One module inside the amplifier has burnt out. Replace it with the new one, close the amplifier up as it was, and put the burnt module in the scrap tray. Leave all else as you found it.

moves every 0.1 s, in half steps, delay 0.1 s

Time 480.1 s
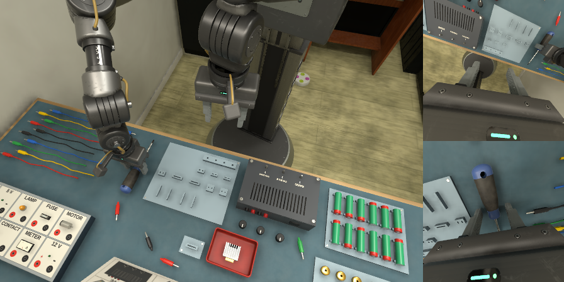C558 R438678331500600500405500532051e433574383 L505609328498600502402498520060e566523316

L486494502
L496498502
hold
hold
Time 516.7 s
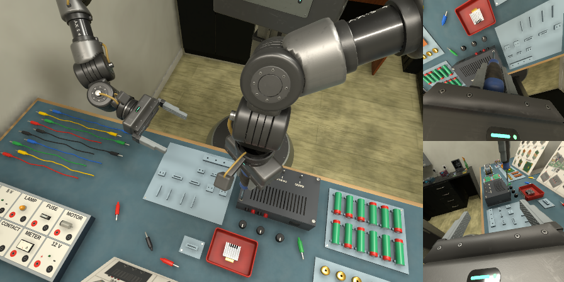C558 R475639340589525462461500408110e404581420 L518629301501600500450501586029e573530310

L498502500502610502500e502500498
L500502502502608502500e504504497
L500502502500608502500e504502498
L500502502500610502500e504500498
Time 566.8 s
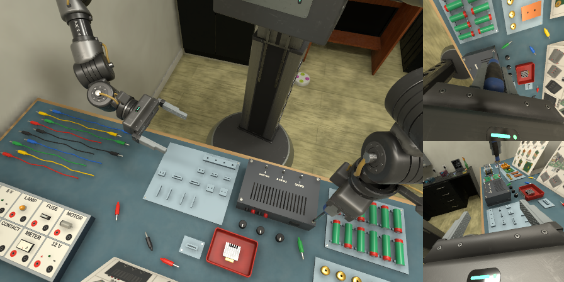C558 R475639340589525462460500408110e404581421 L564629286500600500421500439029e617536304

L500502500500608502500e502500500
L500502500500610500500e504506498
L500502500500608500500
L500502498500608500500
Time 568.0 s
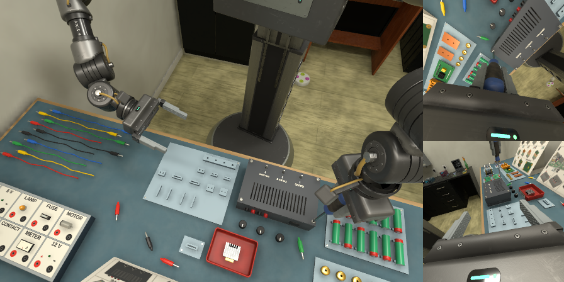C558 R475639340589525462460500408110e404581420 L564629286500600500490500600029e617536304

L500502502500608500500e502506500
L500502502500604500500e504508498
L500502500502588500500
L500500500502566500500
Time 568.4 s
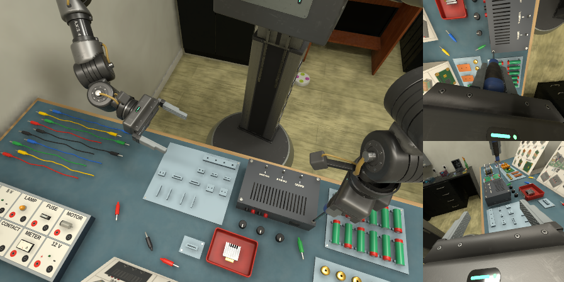C558 R475639340589525462460500408110e404581421 L564629287501600499560500580029e617536304

L500496502502536500500
L500492502500514500500
L498486502
L498486500502496500500
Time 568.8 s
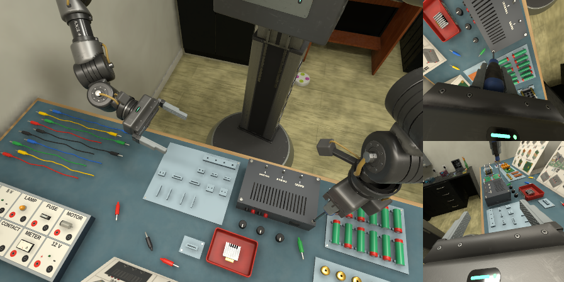C558 R475639339589525462460500408110e404581420 L564629287500600500586500551029e617535304

L500490500500480500500
L502498500500458500500
L500500500500428500500
L500500498500406500500
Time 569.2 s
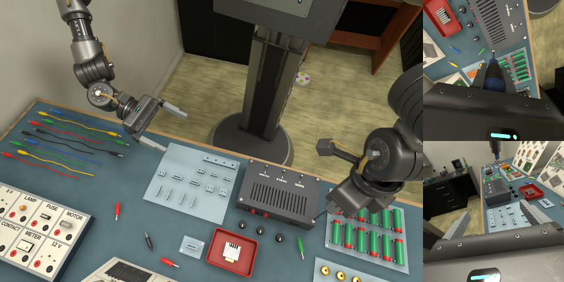C558 R475639340589525462460500408110e404581420 L564627287500600500582500558029e618534305

L500500498500396500500e502504498
L500500500498392500500e502498500
L500498500498392500500e502500500
L500498502500392500500e504508498
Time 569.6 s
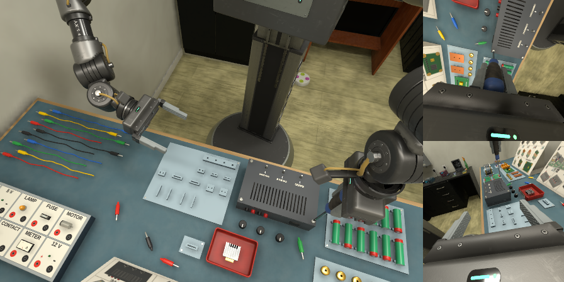C558 R475639339589525462460500408110e404580420 L564627286500600500523500597029e618536304

L500498500500390500500e504512498
L500500500500390500500e504512498
L500500500500392500500e504512498
L500500500500392500500e502506498
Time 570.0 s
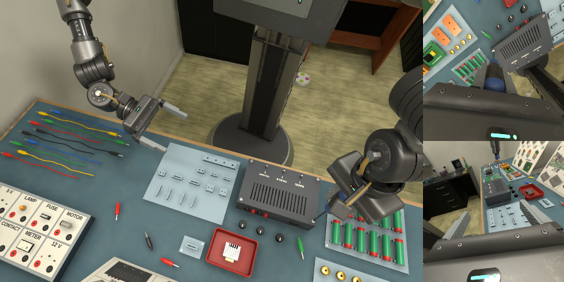C558 R475639340589525462460500408110e404581421 L564627286500600500451500587029e619538304

L500500500500392500500e498494500
L500500500500392500500e498494502
L500498502500392500500
L502500502500390500500
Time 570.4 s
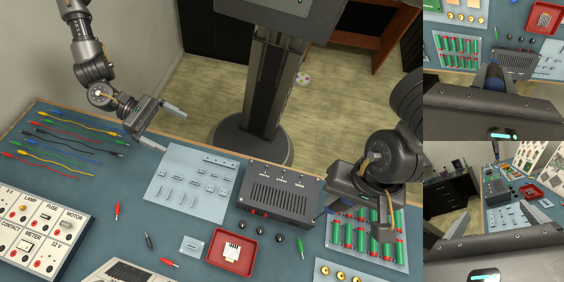C558 R475639340589525462460500408110e404581420 L564627286500600500405500532029e619538304

L502498500500390500500e498494500
L500500500500390500500e494488501
L498498502500392500500e496492500
L500500504500392500500e500510498
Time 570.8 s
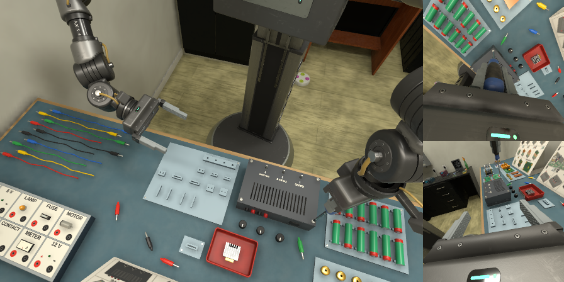C558 R475639339589525462460500408110e404580420 L564627286500600500405500468029e619537304

L500498502500392500500e500500500
L502500500500390500500e498494502
L500498500500392500500e498494502
L502500502500394500500e500506498
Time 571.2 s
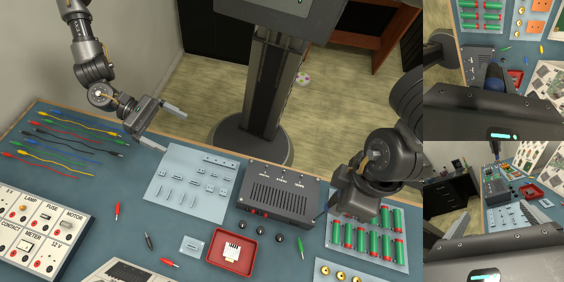C558 R475639339589525462460500408110e404581420 L564627286500600500461500408029e619538304

L500498500502392500500e502510498
L500498500502394500500e498496500
L500500500500412500500e496490503
L500498500498434500500e498492502
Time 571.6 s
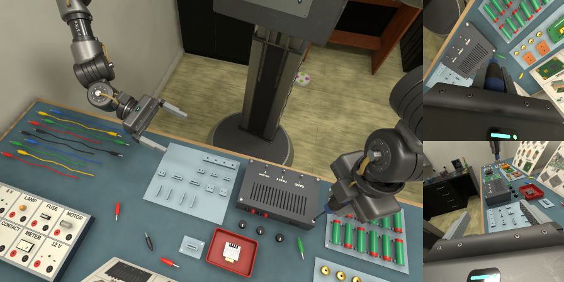C558 R475639340589525462460500408110e404581420 L564627287500600501532501405029e619538304

L502498500500462500500
L500496500
hold
hold
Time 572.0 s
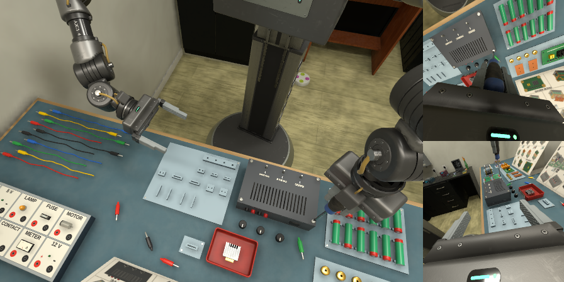C558 R475639340589525462460500408110e404581420 L564627287500600500559500420029e619537304

hold
L500504500
L500508500
L500512500
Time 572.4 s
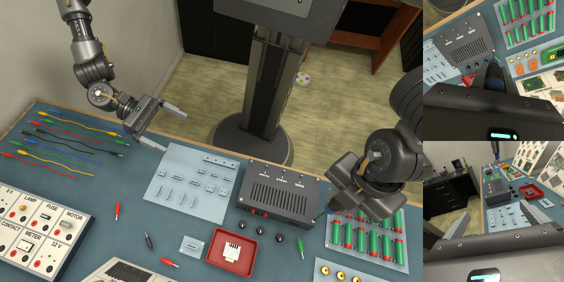C558 R475639340589525462460500408110e404581420 L564627287500600500559500419029e619538304

L500510500
L500506502
L500504502500502500500
L500502502500520500500
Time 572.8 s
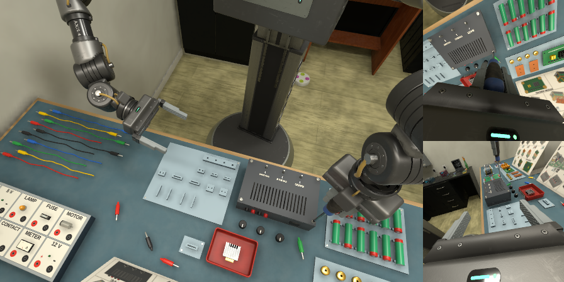C558 R475639340589525462460500408110e404581420 L564629286500600500559500419029e619539303

L500502500500544500500
L500502500500572500500
L500502500500594500500e498488504
L500502500500606500500e496484503
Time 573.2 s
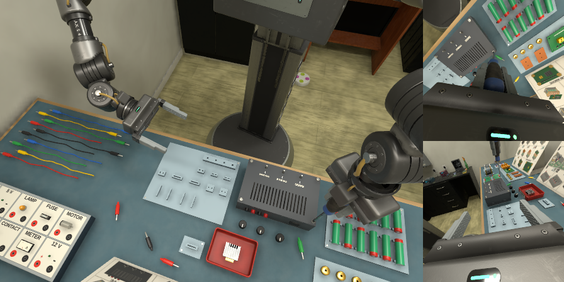C558 R475639340589525462460500408110e404581420 L564629287500600500529500404029e618538303

L500502500500610500500e496484503
L500500500500608500500e496488503
L500500500500608500500e496488503
L500500500500610500500e502504500
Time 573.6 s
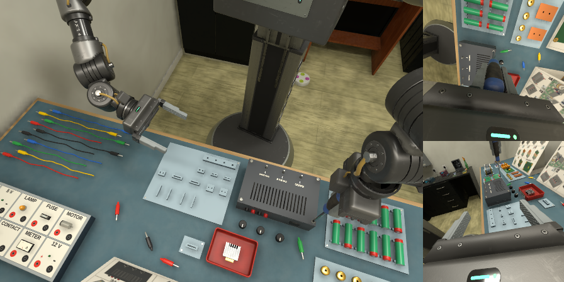C558 R475639340589525462461500408110e404581420 L564629287500600500457500410029e617535304

L500500500500610500500
L500500500500608500500
L500500500500608500500
L500502500500610500500e502504498
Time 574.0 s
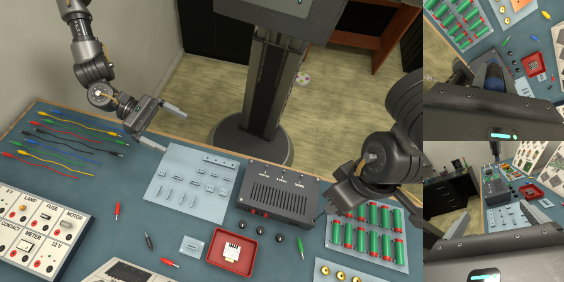C558 R475639340589525462460500408110e404581421 L564629287500600500407500463029e617535304

L500502500500610500500e504506498
L500502500502608500500e502500500
L500502500502608502500e500492502
L498502500500608502500e502504498
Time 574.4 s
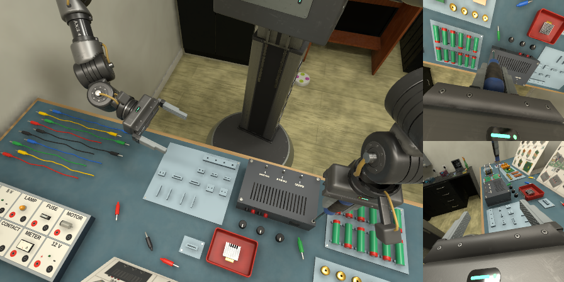C558 R475639340589525462460500408110e404581421 L564629286500600500407500536029e617535304

L498502502500608500500e502508498
L498500500500608500500e502504500
L500500500502608502500e502494502
L500500500502608502500e506504499
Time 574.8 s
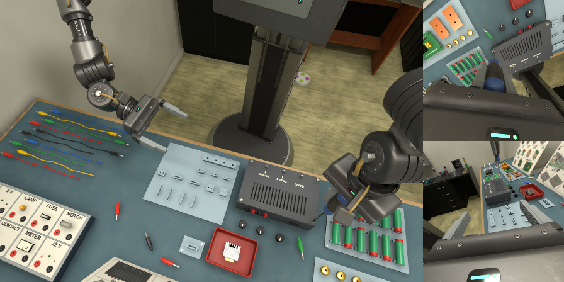C558 R475639340589525462460500408110e404581421 L564629286501600500455501589029e617535304

L500500500500608502500e504506498
L500500500500608500500
L500500500502608500500
L500500500500610500500e502504498
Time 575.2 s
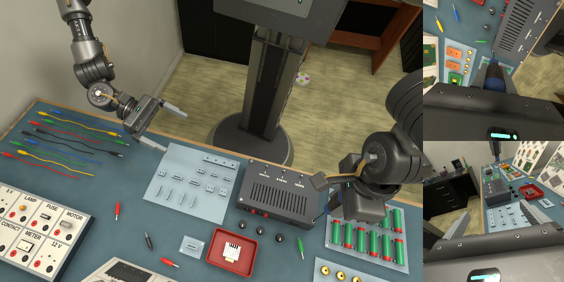C558 R475639340589525462460500408110e404581420 L564629286500600500527500596029e617535304

L500500500500606500500e504508498
L500500500500588500500e502502500
L500500500500564500500
L500496500500536500500
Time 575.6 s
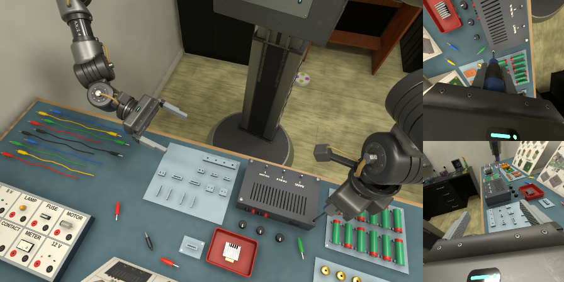C558 R475639340589525462460500408110e404581420 L564629286500600500580500560029e617536304

L500492500
L500488500
L500488502500496500500
L500490502500480500500
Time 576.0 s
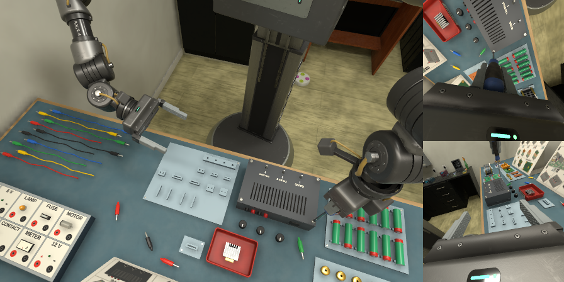C558 R475639340589525462460500408110e404581421 L564628286500600500586500551029e617535305

L500496502500458500500
L500500500500428500500
L500500500500406500500
L500500498500394500500e504504498
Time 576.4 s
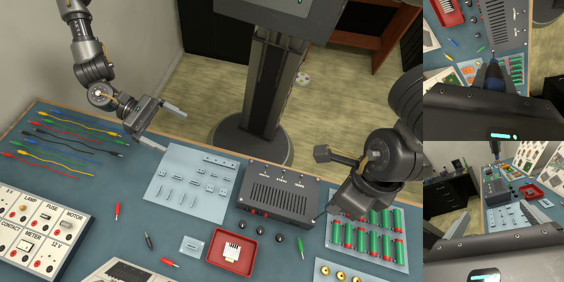C558 R475639340589525462460500408110e404581421 L564627287500600500564500577029e618535304

L500500500500392500500e500498500
L500498500500392500500
L498500500500392500500
L500500500500390500500
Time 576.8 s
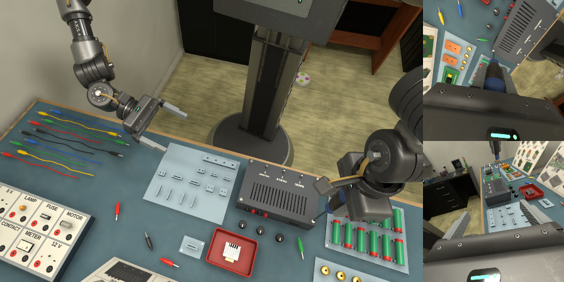C558 R475639340589525462460500408110e404581420 L564627286500600500495500600029e618536304

L502500500500392500500e504510498
L502500500498392500500e504508498
L500500500498392500500e500504500
L500500500500392500500e496492502
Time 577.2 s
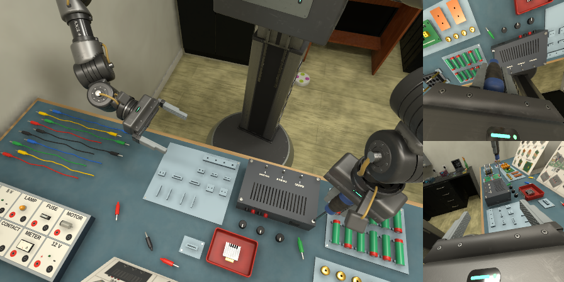C558 R475639339589525462460500408110e404581420 L564627286500600500429500570029e619539304

L500498500500392500500e496492502
L500496500500392500500
L500500502500392500500
L500500502500390500500e498496500
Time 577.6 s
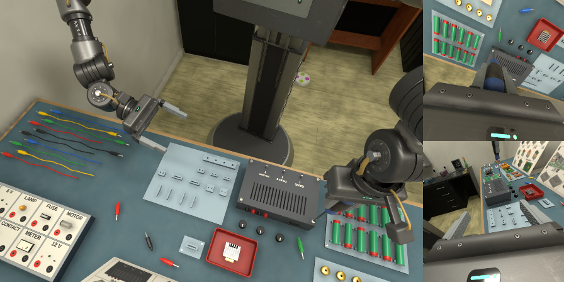C558 R475639340589525462460500408110e404581421 L564627286500600500400500505029e619538304

L500500500500390500500e496488502
L500498502500390500500e498494502
L500498502500390500500e504508498
L502498502500392500500e500500500
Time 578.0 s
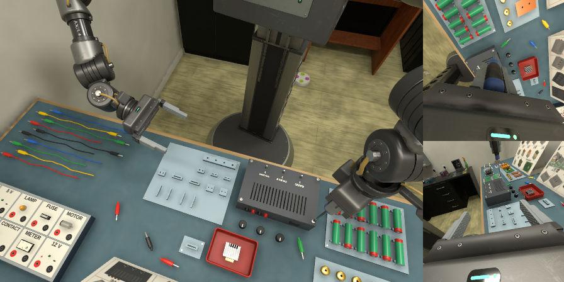C558 R475639340589525462461500408110e404581420 L564627287500600500424500435029e619538304

L502498500500394500500e498492502
L502500500500392500500e498496502
L500498500500392500500e502506500
L500498502500390500500e502510498
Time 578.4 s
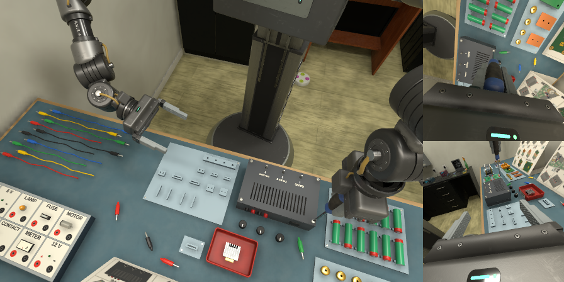C558 R475639340589525462460500408110e404581420 L564627286500600500487500401029e619538304

L500498502500396500500e498494500
L500500500500414500500e498488502
L500500500500436500500e500494502
L500500500500462500500e502502500
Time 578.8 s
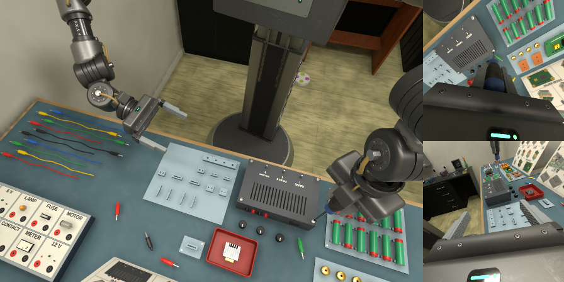C558 R475639339589525462460500408110e404580420 L564627287500600500545500411029e619537304

L500498500
hold
hold
hold
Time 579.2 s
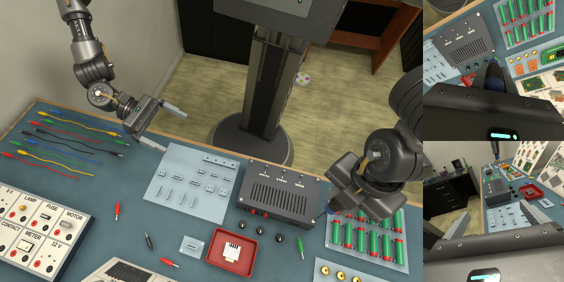C558 R475639340589525462460500408110e404581420 L564627287500600500559500420029e619538304

L500502500
L500506500
L500510500
L500510502
L500508502
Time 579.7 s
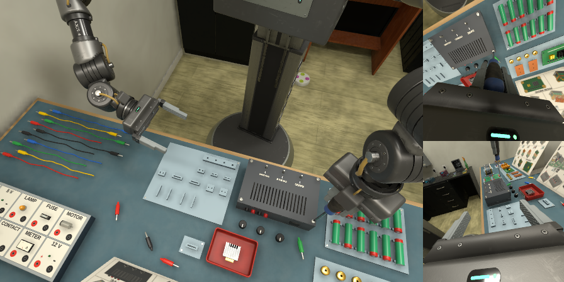C558 R475639340589525462460500408110e404581420 L564628286500600500559500419029e619538304

L500504500500502500500
L500502500500520500500
L500502500500542500500
L500502500500572500500
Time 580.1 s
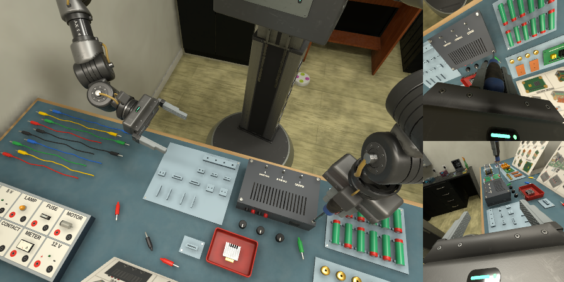C558 R475639340589525462460500408110e404581420 L564629287500600500555500417029e619539303

L500504498500594500500e496488503
L500504500500608500500e494484503
L500502500500610500500e494486503
L500502500500610500500e494488503
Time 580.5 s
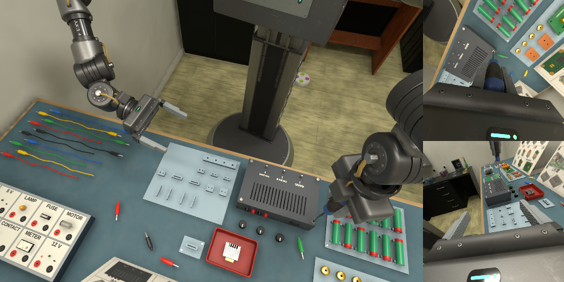C558 R475639340589525462461500408110e404581420 L564629287500600500502500400029e618537304

L500502498500608500500e496490503
L500502500500610500500e500504498
L500502500500610500500
L500502500500610500500
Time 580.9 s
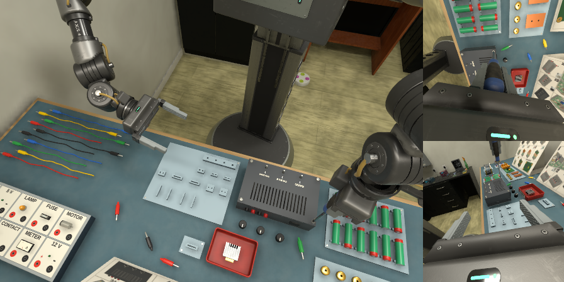C558 R475639340589525462460500408110e404581421 L564629286500600500434500425029e617535304

L500502500500610500500
L500502500500608500500e502504500
L500502500500608500500e502506498
L500502500500610500500
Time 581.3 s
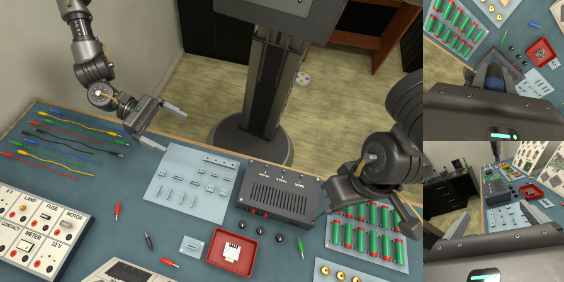C558 R475639340589525462460500408110e404581420 L564629286500600500402500481029e617535304

L500502500500610500500
L500502500500608500500e502504500
L500502500500608500500
L500502500500608500500
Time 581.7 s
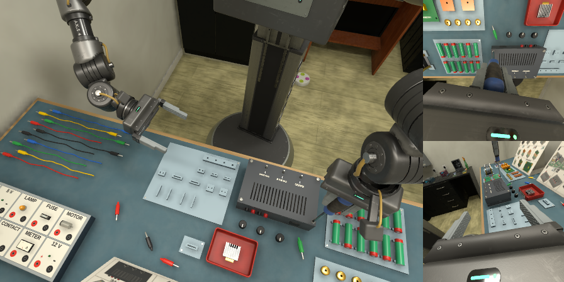C558 R475639340589525462461500408110e404581420 L564629287500600500420501560029e617535304

L500502502500608500500
L500502502500608500500e504506498
L500502500502608500500
L500502500502610500500
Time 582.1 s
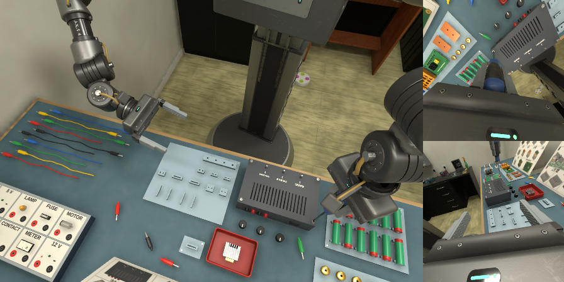C558 R475639340589525462460500408110e404581421 L564629287500600499472501596029e617535304

L500502500502610500500
L500502502500608500500e502504498
L500502500502604500500e502508498
L500500500502588500500
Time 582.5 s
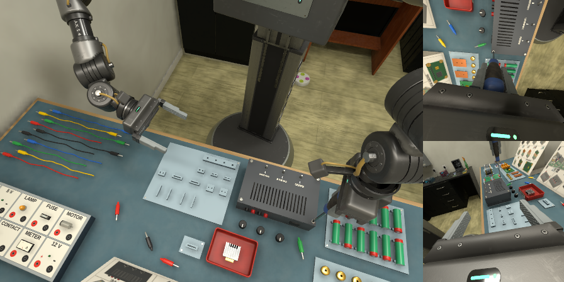C558 R475639340589525462460500408110e404581420 L564629287500600499552500585029e617535304

L500500500502566500500
L500496502500538500500
L500492502
L500488502
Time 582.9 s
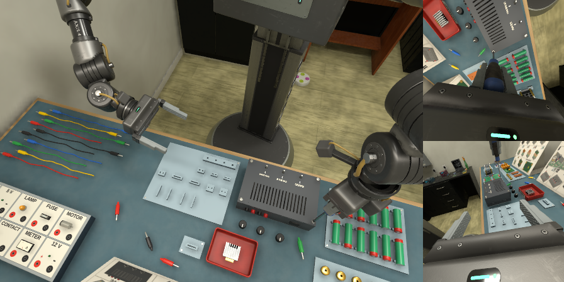C558 R475639339589525462460500408110e404581421 L564629286500600500585500553029e617535304

L500488500502496500500
L500492500500478500500
L500496500500456500500
L500500500500428500500
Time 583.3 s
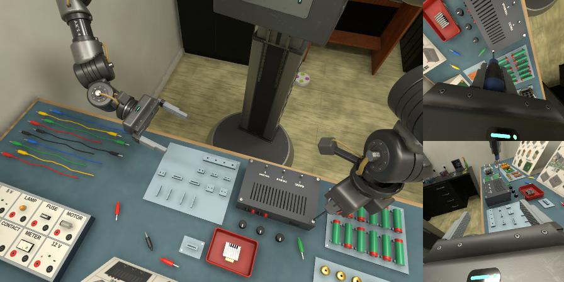C558 R475639340589525462460500408110e404581421 L564627287500600500584500555029e618535305

L500500500500406500500
L500500500500396500500e502504498
L500498500500392500500e500498500
L500498500500392500500e502500500
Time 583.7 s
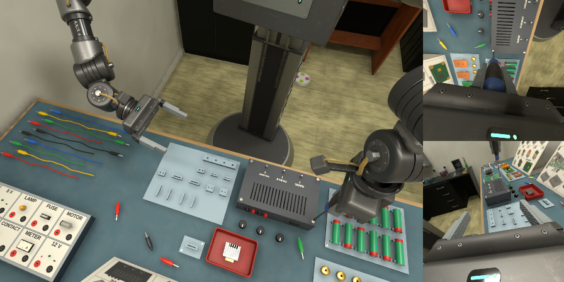C558 R475639340589525462460500408110e404581421 L564627287500600500549500587029e618537304

L500500500498392500500e504508498
L500500500498390500500e504512498
L500500500500390500500e504512497
L500500500500392500500e504512497
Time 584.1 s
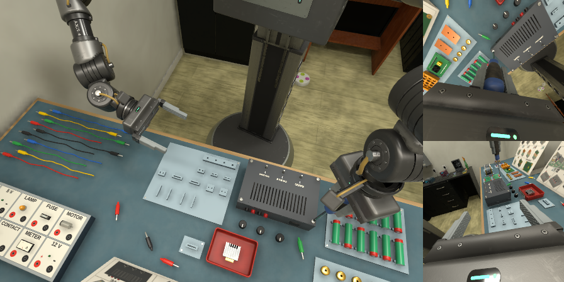C558 R475639340589525462460500408110e404581421 L564627286500600500477500597029e619537304

L500498500500392500500e502506498
L500498500500390500500e498492502
L500498502500392500500e498492502
L500498502500392500500
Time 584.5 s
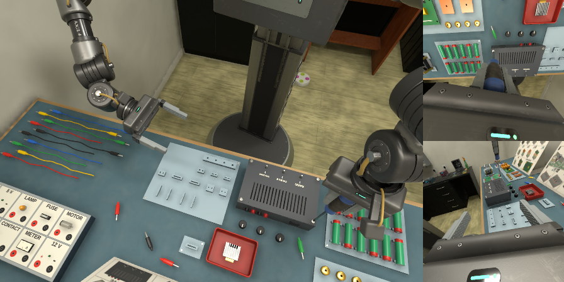C558 R475639340589525462460500408110e404581420 L564627286500600500412500548029e619538304

L500500500500392500500
L500500498500392500500e498494502
L500500500500392500500e496488503
L500498502500392500500e498496502
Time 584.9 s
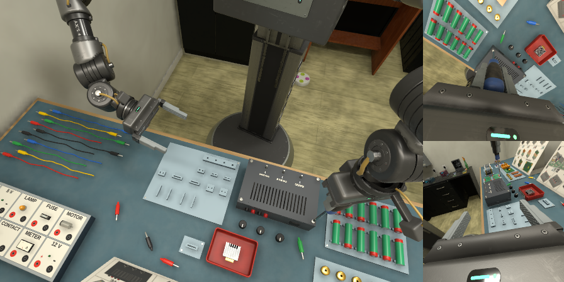C558 R475639340589525462460500408110e404581420 L564627286500600500403500477029e619539304

L500498502500390500500e502508498
L502500500500390500500e502506498
L502500500500392500500e498494500
L500500500500392500500e498494502
